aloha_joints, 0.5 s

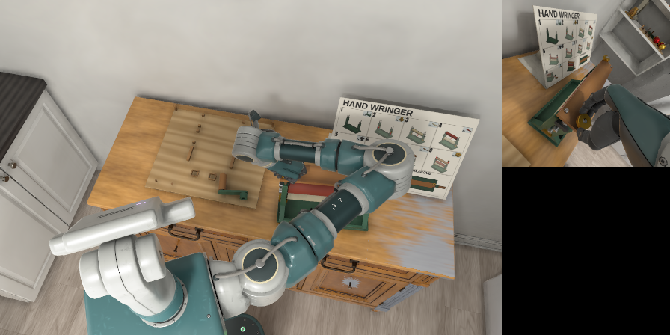R joints 89 72 -107 125 66 -110 158, 374 -349 258, 1 0 -100, -24 -97 0, 22, tips 13 27 124, 24 64 125, 6 65 125, -10 43 55, -22 42 51. Torso joints 885. Base. Camera -107 -113 1256, 47 -13 -88, -30 -95 -2
[1.559, 1.250, -1.862, 2.182, 1.145, -1.926, 2.764, 0.23, 0.013, 0.027, 0.124, 0.024, 0.064, 0.125, 0.006, 0.065, 0.125, -0.010, 0.043, 0.055, -0.022, 0.042, 0.051, 0.885, 0.000, 0.000, 0.000]

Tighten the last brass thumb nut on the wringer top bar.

[1.558, 1.241, -1.857, 2.163, 1.171, -1.939, 2.769, 0.09, 0.014, 0.029, 0.123, 0.023, 0.064, 0.125, 0.006, 0.064, 0.125, -0.010, 0.043, 0.056, -0.022, 0.042, 0.051, 0.885, 0.000, 0.000, 0.000]
